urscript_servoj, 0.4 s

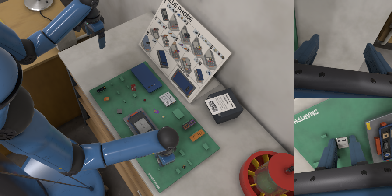R joints 26 4 94 0 -98 -12, 421 -380 20, 0 0 -100, 24 97 0, 28. L joints 0 16 99 0 -114 0, 520 216 132, 1 0 -100, 0 100 0, 94. Torso joints 780. Base. Camera 125 -563 1069, 35 36 -86, 78 -63 6
servoj([0.4475, 0.0643, 1.6493, -0.0012, -1.7173, -0.2055]) # right
rq_move(179) # right
servoj([-0.0015, 0.2726, 1.7334, -0.0026, -1.9924, -0.0002]) # left
rq_move(0) # left
set_torso([0.780])
set_base([0.000, 0.000, 0.0000])

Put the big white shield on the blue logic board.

servoj([0.4477, 0.0638, 1.6469, -0.0006, -1.7132, -0.2053]) # right
rq_move(193) # right
servoj([-0.0021, 0.2736, 1.7320, -0.0030, -1.9924, 0.0003]) # left
set_base([0.000, 0.000, 0.0002])
